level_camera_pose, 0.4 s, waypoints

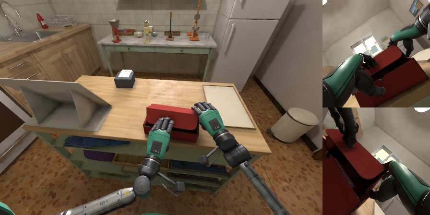R 157 409 385, -14 52 84, -39 -81 44, 46, tips 14 18 124, 21 79 126, 4 79 125, -13 80 122, -27 82 109. L 28 429 305, 28 53 80, -15 85 -51, 71, tips 15 -4 124, 21 -89 125, 4 -91 125, -13 -90 122, -28 -91 109. Base. Head 6 39. Camera 1340, -1 69 73, 100 1 0
R539602346486552584461419544046t500500500i500500500m500500500r500500500l500500500 L507607326528553580485585449071t500500500i500500500m500500500r500500500l500500500 B500500500 E500500

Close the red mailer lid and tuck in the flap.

R540605347486554583461420546069t506477499m500499500 L508610329528559576484581443069i500499500m500502500 E499500
